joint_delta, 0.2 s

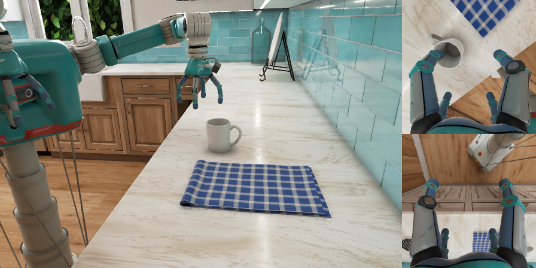R joints 106 28 -69 84 107 -97 -10, 418 1 233, 0 0 -100, 0 100 0, 126, tips 0 -73 123, 72 0 123, 0 72 123, -72 0 123. L joints 78 94 -70 98 -76 92 -24, 420 480 176, 0 0 -100, 69 -72 0, 111, tips 0 62 123, 62 0 123, 0 -62 123, -62 0 123. Torso joints 478. Camera 1141 -23 401, -77 53 -36, 58 81 -3

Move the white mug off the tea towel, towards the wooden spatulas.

L489499494480495489562501t500500500i501500500m500499500r499500500
